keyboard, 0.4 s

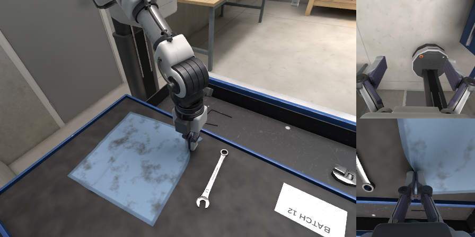R -1 462 359, 0 100 0, -87 0 50, 2. L 475 309 952, 0 100 0, -59 0 -81, 96. Camera 595, -6 71 71, 100 8 0

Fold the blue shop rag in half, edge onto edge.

R> a19 r54 w10 i2 j2 z2
